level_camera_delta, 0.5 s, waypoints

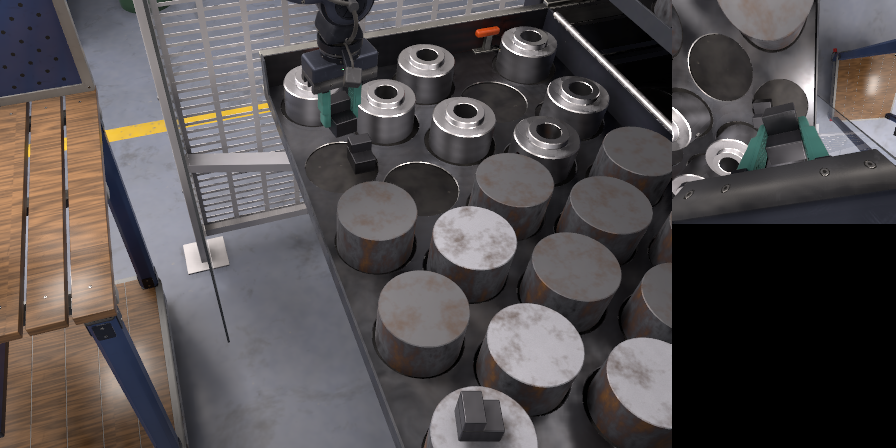R 7 664 826, 0 100 0, -90 0 -43, 40. Camera 801, 0 75 66, 100 0 0

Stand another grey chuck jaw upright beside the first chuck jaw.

R484547548501498500460
